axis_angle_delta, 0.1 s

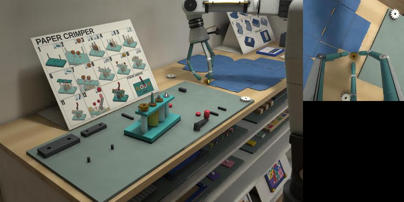R 571 -393 30, -28 -2 -96, 4 100 -3, 42, tips 0 -27 199, 24 13 200, -24 14 200. Base. Camera -152 692 485, 63 -66 -40, -72 -69 -1

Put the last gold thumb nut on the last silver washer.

position: -0.3 -0.1 -1.4; rotation: -0.07 -0.99 0.10 0.1; gripper: 4.2; index: 0.0 0.0 0.0; middle: 0.0 0.0 0.0
base: 0.0 0.0 0.0
